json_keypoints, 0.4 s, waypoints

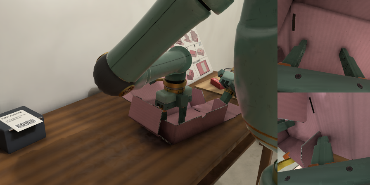R 347 -61 26, -10 68 -73, 11 -72 -68, 0. L 350 131 15, 0 0 -100, 15 -99 0, 69. Base. Camera -317 619 463, 81 -44 -38, -48 -88 0
{"right": {"points": [359.6, -142.2, 114.0, 346.1, -53.9, 33.2, 348.3, -68.4, 19.6]}, "left": {"points": [349.7, 131.1, 134.8, 356.8, 87.0, 14.8, 343.7, 175.4, 14.8]}, "base": [0.0, 0.0, 0.000]}

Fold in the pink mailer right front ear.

{"right": {"points": [362.7, -130.2, 116.0, 349.7, -43.4, 33.6, 352.0, -58.3, 20.0]}, "left": {"points": [349.3, 131.6, 123.4, 356.1, 87.5, 3.3, 342.9, 176.1, 3.5]}}
